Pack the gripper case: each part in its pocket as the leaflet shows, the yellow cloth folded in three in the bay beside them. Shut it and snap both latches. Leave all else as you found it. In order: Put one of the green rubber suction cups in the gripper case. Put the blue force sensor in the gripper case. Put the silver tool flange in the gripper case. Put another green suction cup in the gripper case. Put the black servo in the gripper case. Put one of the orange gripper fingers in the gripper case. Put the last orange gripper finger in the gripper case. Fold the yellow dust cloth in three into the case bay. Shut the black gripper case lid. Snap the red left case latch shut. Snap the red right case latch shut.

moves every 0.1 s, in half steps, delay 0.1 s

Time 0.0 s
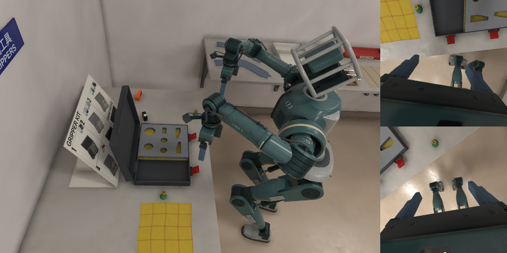C545 R559696510500600500531500595110e596672567 L533696412500600500530500595110e592650366

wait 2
L502500498
L506502496500500502500
L510504496
L514506496500498504500
L518508493500498504500
L520508491500498504500e521512481
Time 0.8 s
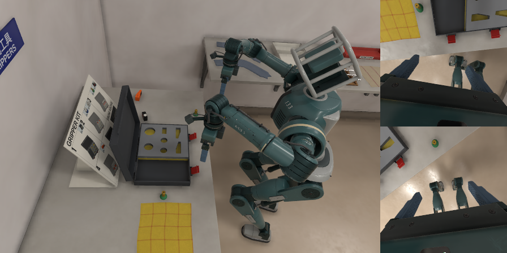C545 R559696510500600500531500595110e596672567 L534696411498600500530501596110e594652364

L522512491502498506500
L524512493502498506500e525522475
L526514493504498506500
L524518495506496506500e525530471
L522520495510494506500e523532473
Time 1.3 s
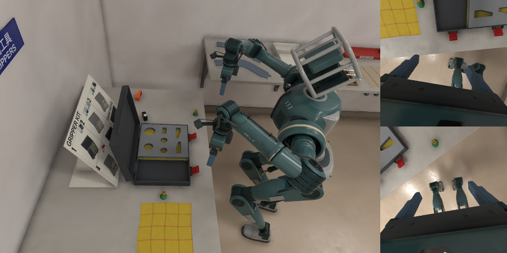C545 R559696510500600500531500595110e596672567 L541700409492600502527500596110e600658358

L518520495514494504500e521540473
L512520496516494499500e515548475
L506522496520492497500e511550480
L500522500524490495500e507554482
L496524502526490493500e501556484
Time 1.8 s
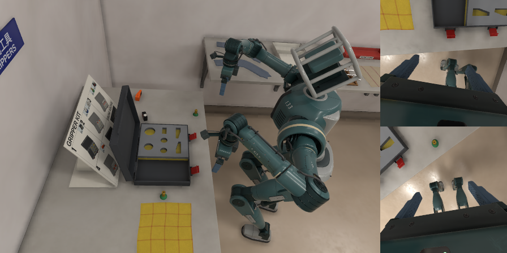C545 R559696510500600500531500595110e596672567 L545705407489598516521487597110e605670350

L490526506528492491500
L486526514530494489500e486558494
L485528525530496487500e478558501
L483526533528500487500
L481524541526502487500e462552511
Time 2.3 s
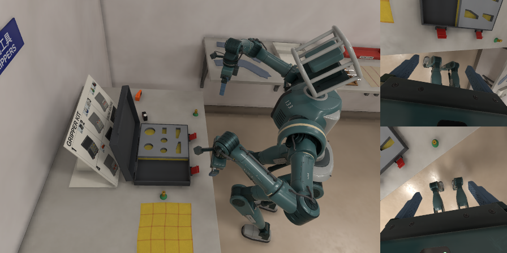C545 R559696510500600500531500595110e596672567 L542712411496591541512459591110e603686348

Re500500500 L482520551524504487500e457548517
L482518559520508487500e451538522
L480512565518510487500e447528528
L482508569514512490500e445518532
L486504572510512492500e443508536
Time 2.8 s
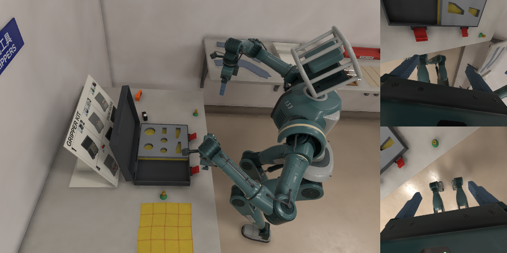C545 R559695510500600500531500595110e596671567 L537718426511580559510440579110e590698353

L488500572506514492500e443498538
L490498570502514494500e443488542
L492496566498514496500e447480542
L494496562494514498500e449472544
L494494558488512500500e453466544
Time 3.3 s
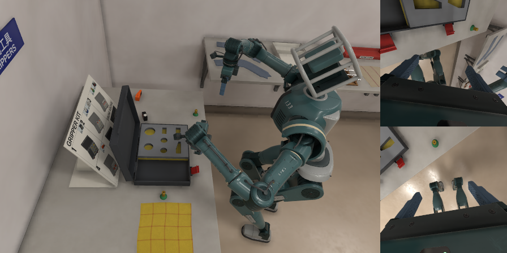C545 R559695510500600500531500595110e596672567 L534718444523576561515436575110e575696365

L496492552484512505500e462456547
L497494542480512509500e465450545
L497494534476510511500e473446543
L495492526474508513500e477446543
L493488520474506515500e483446541
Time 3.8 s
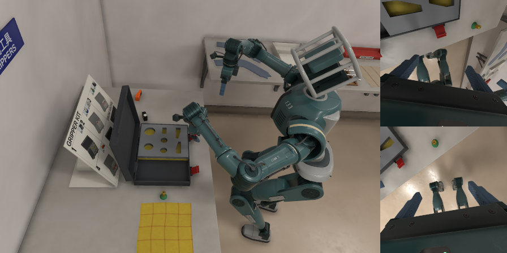C545 R559696510500600500531500595110e596672567 L533716459527586543528450582110e564684377

L492488514474506515500e489446538
L490488508475504517500e493446536
L488486504475502517500e497448532
L490486500476500515500e501454528
L490486496480500515500e505458524
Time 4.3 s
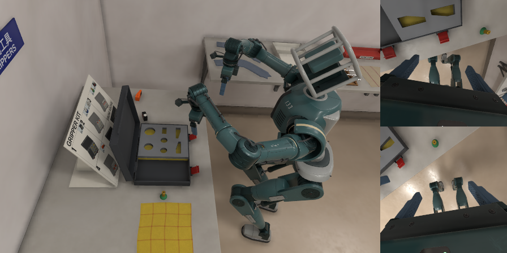C545 R559695510500600500531500595110e596671567 L530713462514597519537477590110e561669388

L490484494482500515500
L490484494484500513500e507468518
L492488496488498508500
L494490496490498506500e506478512
L496494496494500506500
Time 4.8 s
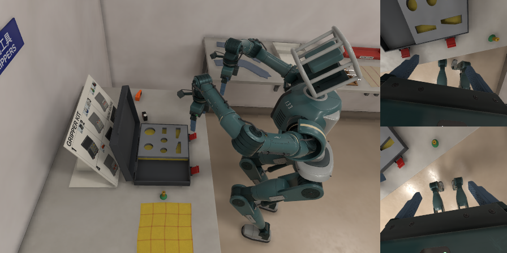C545 R559696510500600500531500595110e596672567 L528709461503600504539495592110e563660393

L498496498496500504500
L498498498
hold
hold
hold
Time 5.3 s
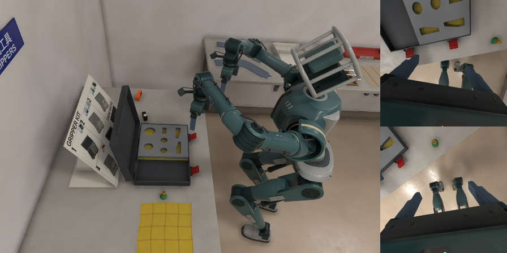C545 R559696510500600500531500595110e596672567 L527708460499600500538501593110e563658395

R502500504500504500500 L500500504
R502502508500510500500e510488512 L500500506500500500497
R504502514498516500500e519478519 L500502508
R505500520498522498496e523476523 L500504512500502500497
R507500524496526498500e527476527 L501506516
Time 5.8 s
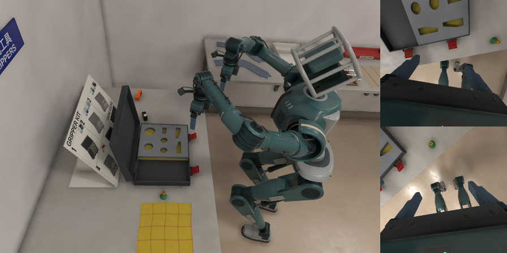C545 R559696511500600499537501593110e598669569 L527708461499600500538500592107e563658395

R507502526496532500495e531476529 L501506520500500500497
R507502528496534500500e531476527 L501506520
R507500528496534498500e531478525 L499506520502502500497
R509502528496532498500 L499506518
R509504526498532498495 L501506518
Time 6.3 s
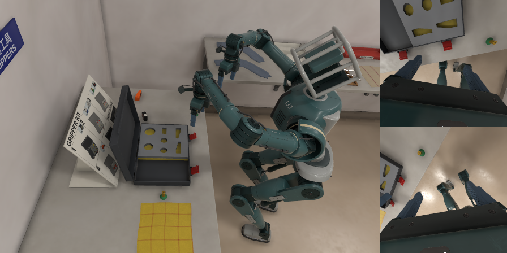C545 R562696519500600496565503576104e607663577 L527710467500600500539500592098e561658400

R507504526498534498500 L501506518
R507502526496534498500 L501506518500502500495
R507502526496532500500 L501506518
R507502526496532500496 L501506520500502500497
R509502528498534498500 L501506520
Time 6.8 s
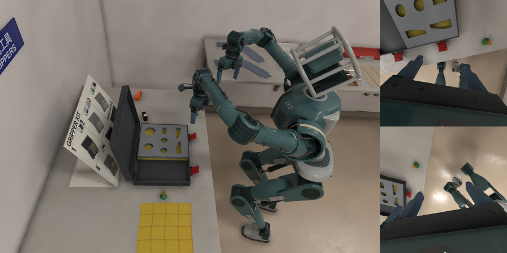C545 R564697526499600493584504554099e612664583 L527711471500600500540500592093e560659404

R509502530498534498500e527496521 L501506518500500500497e499494516
R507502530496532498500 L501506518
R507500528496532500496 L503504518500500500497
R507502528496532498500 L503506518500502500500
R509502528498534498500 L501508520500502500497
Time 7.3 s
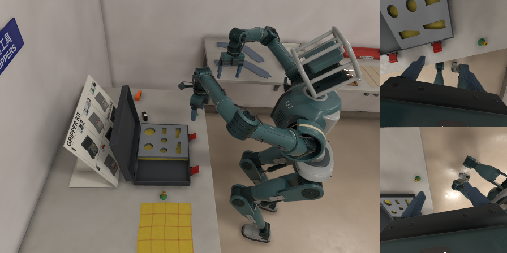C545 R566698535497599489598505521091e619664589 L527713477500600500541500591084e559658408

R509502528498534498500 L499508520
R507502528496532500496 L501506518500500500497
R507502528496532500500 L501504518
R507502528498534498500 L501504520500502500497
R507504528498534498500 L501506520
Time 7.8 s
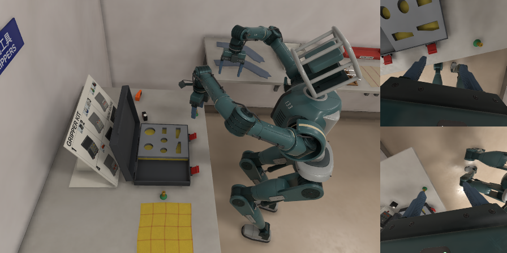C545 R569698542495599487599504489087e626666594 L528714482500600500542500591075e558659413

R507504530496532498496 L501508518500502500497
R507504530496532500500e529500515 L501506516
R509504528498534500500 L501506518500500500497
R509502528498534498500 L501506518
R507502530496532498496 L501508518500502500500
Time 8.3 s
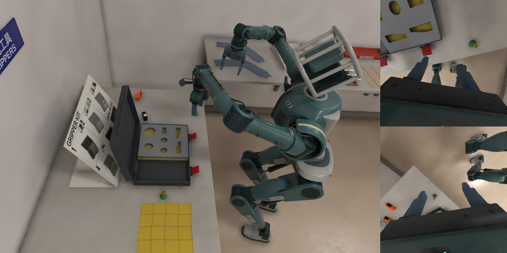C545 R571699550491599487590502457083e633666598 L528716487500600500543500590069e557660418

R507502528496532500500 L501506518
R509504526498534502500 L501506518502502502495
R511506528498534502500 L501506518
R511506530498532504500 L501506518500500500497
R511506530500532504500 L501506520
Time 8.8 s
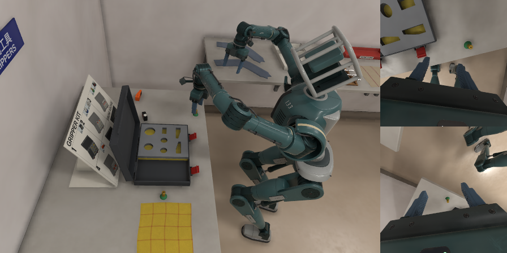C545 R574700558486598487572501431079e641669602 L528718492499600501544500590061e556661422

R513508530500532504496 L503506520500502500497
R513508530500532506500 L501506518
R513506530500534506500 L501506518500500500497
R513506530500534506500 L501506520500500500500e503500520
R513508528500532506497 L501508518500502500500
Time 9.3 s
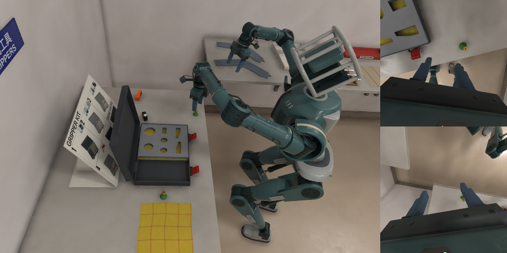C545 R577702566478597493546504412075e650672605 L528720498500600500544500590055e556662427

R515508528500532504500 L501506518
R513508528500532504500e530506503 L501508518500500500495
R513508530500532506500 L501510518
R515508532500532506500 L503510516
R515508532500534504500 L501508516500502500500
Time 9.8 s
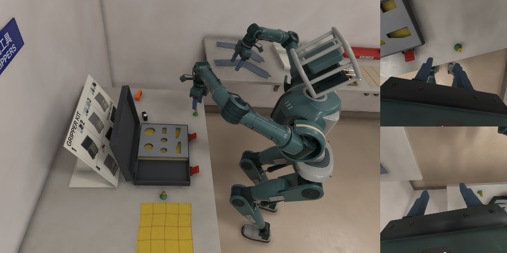C545 R581705574472596501517506402072e658676606 L528722503500600500545500589050e556664433

R515508532500534504496 L501508516500502500496
R513506532500532506500 L501510516
R515506532500532506500 L501512516
R515508530500532504500 L500512514e500500514
R515508530500534504497 L500512514502500500497
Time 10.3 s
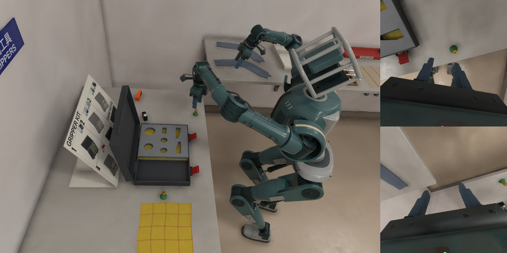C545 R585706581469594509487506401068e665680607 L529725507500600500546500589046e556666437

R515508530500534506500 L500512514502500500507
R515508532500532506500 L501512516
R515506532500532504500 L501512516
R517506531500534504497 L500514512
R515506532500534506507 L500514512
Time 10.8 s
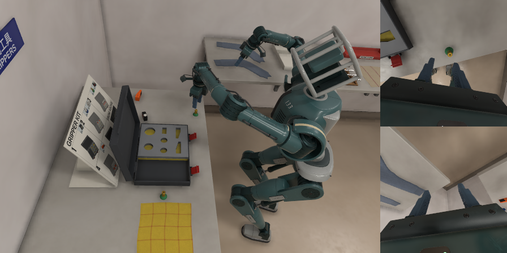C545 R589709590469593519456504410065e671683607 L529728511500600501546499589043e557667441

R515508530500532506500 L502514512500502500503
R515508530500532504500 L502514512
R517508529500532504500 L502514512500500500494
R515508528500528504500 L502514512
R513506522500524504503 L502512510
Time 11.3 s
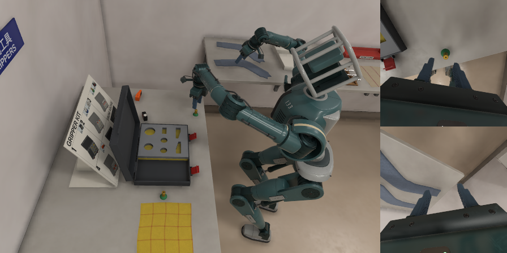C545 R593711598472591529430501428062e675686607 L529732514500600501546499589045e557670444

R509504516502518502500 L500508506
R506502510502512502495 L500506504
R502500506
hold
hold
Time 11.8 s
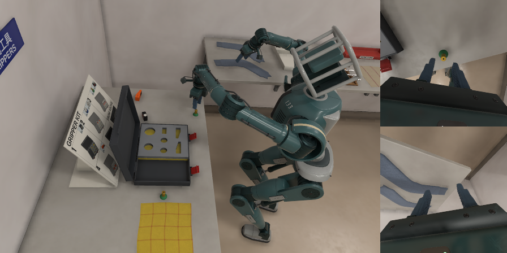C545 R595712602474591534420500440060e676687607 L530734516500600501546499589040e557671446

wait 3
L500504500500500500503
L500510500498500500497
L500518500
L500522500500500502500
L500528498500500502496
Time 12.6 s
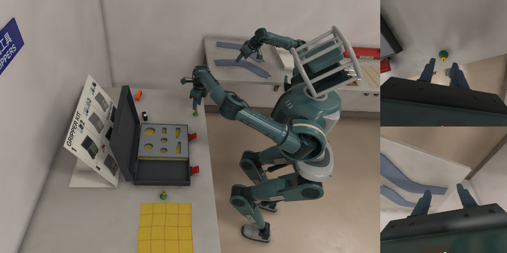C545 R595712602474591534421500439060e676687607 L530736516500600500546500589037e557672446

L498532498500500500494e500510502
L500530500500500500500
L500524502
L502518502
L500512500
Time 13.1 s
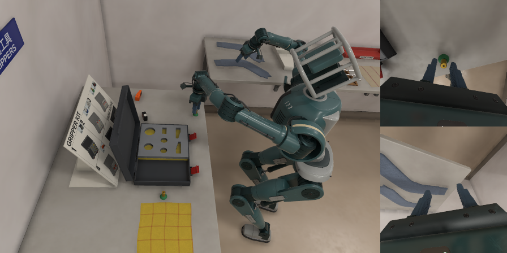C545 R595712602474591534421500439060e676688607 L530743516499600500546500589031e556675447

hold
L500500500500500500503
L500500500500500500494
L500500500500500500494
L500500500500500500494
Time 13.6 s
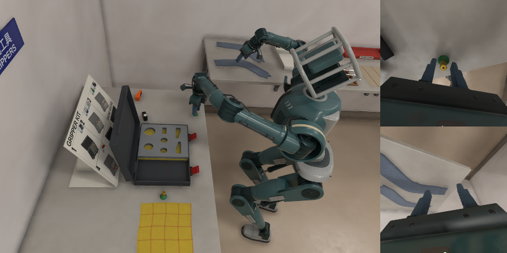C545 R595712602474591534421500439060e676688607 L530745516499600500546500589032e556676447

L500500500500500500494
hold
L500500500500500500494
hold
L500500500500500500494
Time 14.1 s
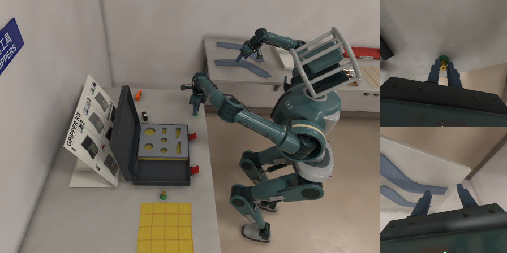C545 R595712602474591534421500439060e676688607 L530745516499600500546500589016e556676447

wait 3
L500500500500500500495
hold
hold
L500490500
L500476502
L500458502
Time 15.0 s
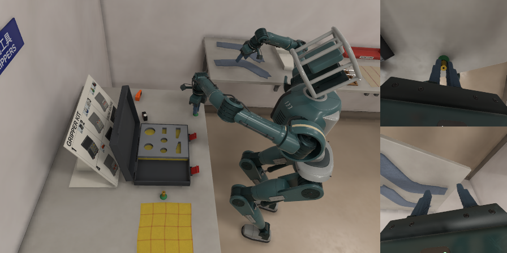C545 R595712602474591534421500439060e676688607 L530745516499600500546500589014e556676447

L498446500
L500442490
L503446478500502498500e501464478
L507462460500504498500
L508476440498506500500
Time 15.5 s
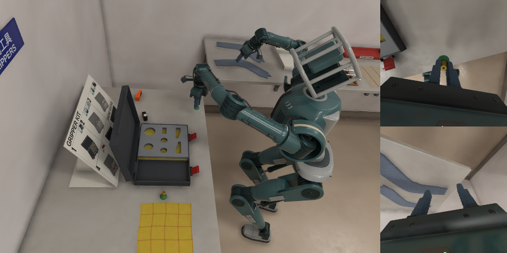C545 R595712602474591534421500439060e676687607 L530731514500600500547500588014e557669444

L508488426498506500500
L505494420500508498500
L507496418500508498500e499488416
L509498418500508500500
L509498418500508500500
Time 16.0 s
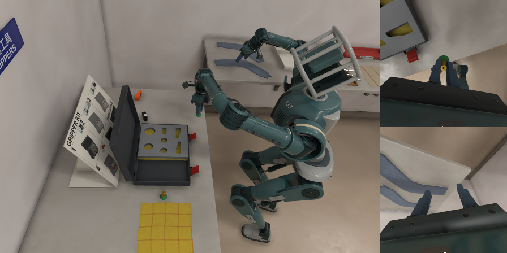C545 R595712602474591534421500439060e676687607 L532727494500600500553500585014e555664423

L509500416498508498500
L509502418498508498500e515498423
L509504420498508500500
L509502420500508500500
L509502420500508500500
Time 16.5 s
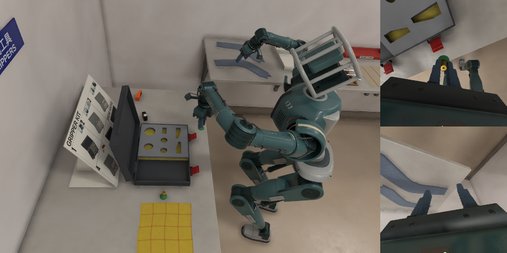C545 R595712602474591534421500439060e676688607 L534727471499600500559501581014e559664400

L509502420498508500500e530508429
L509500420498508498500
L508498428500508498500
L506498440500506500500
L505500458498504500500
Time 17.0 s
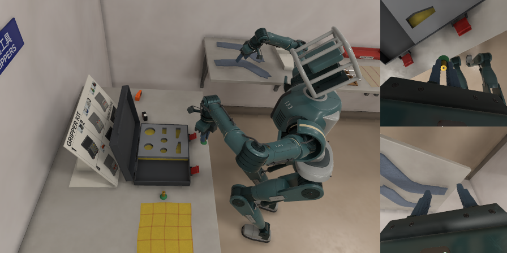C545 R595712602474591534421500439060e676688607 L537728449500600500565500576014e567667380

L501500472
L500500486500502500500
hold
hold
hold
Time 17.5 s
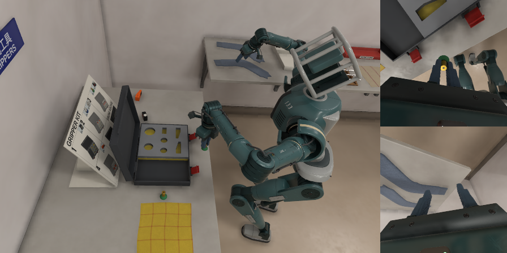C545 R595712602474591534421500439060e676688607 L537728442500600500567500574014e570670374

R500496500e502492500 L500494502e500488502
R500482500e502478500 L500482500e500476502
R500466500e502466500 L500466500e500464502
R500456500e498460500 L500454500e500458500
R500452500e498456500 L500450500e500456502
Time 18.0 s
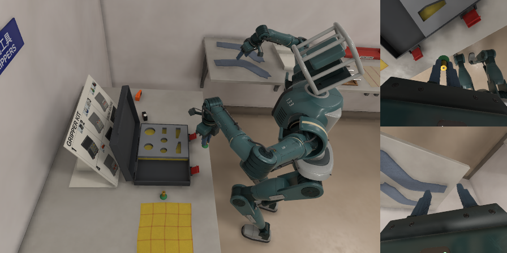C545 R595706602474591534421500439060e676683607 L537722442500600500567500574014e570665375

R500454500e500456500 L500454500e500458502
R500462500e500462500 L500464500e498462502
R502480500e504470500 L500478500e498470500
hold
hold
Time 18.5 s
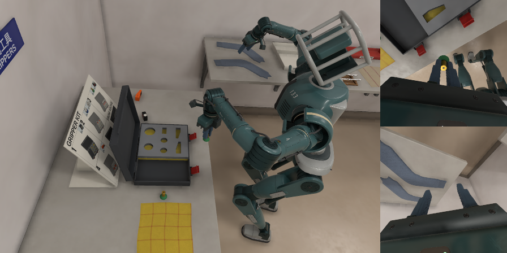C545 R595697602474591534421500439060e676672607 L537712442500600500567500574014e570654375

hold
hold
hold
B502499503
B507497510
B514494521
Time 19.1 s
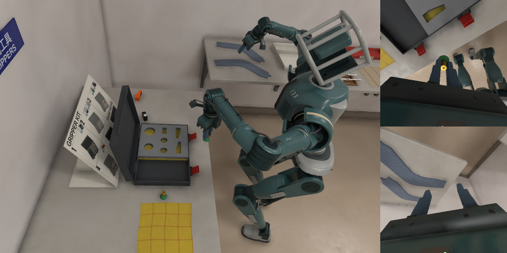C545 R595697602474591534421500439060e676672607 L537712442500600500567500574014e570654375

B521491533
B527488544
R498500500 B534486553
B539485560
B543483567
